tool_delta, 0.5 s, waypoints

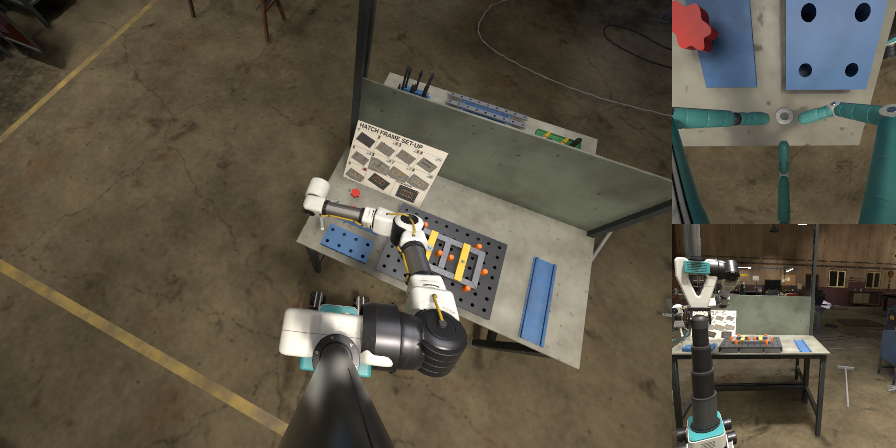R -69 1193 487, 0 100 0, -82 0 -57, 42, tips 0 -27 167, 24 14 167, -24 13 168. Base. Camera 2042, 0 93 36, 100 0 0

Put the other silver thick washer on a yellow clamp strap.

R495503552500499500499t500500501i500500500m500500500 B500500500
